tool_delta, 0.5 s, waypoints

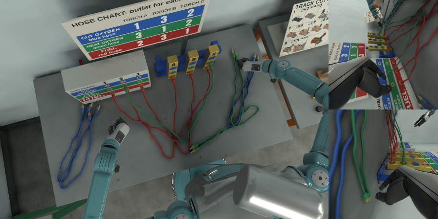R 412 1206 497, -20 68 70, -97 -7 -22, 3, tips 16 34 124, 16 60 125, 6 44 74. L -202 1018 130, -45 77 46, -72 0 -69, 10, tips 15 -29 124, 15 -64 126, 7 -43 74. Base. Camera 1274, 0 98 19, 100 0 0

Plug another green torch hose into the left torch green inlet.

R532489546502504498501t500500500i500500500m500500500 L500500500500500500501t500500500i500500500m500500500 B500500500
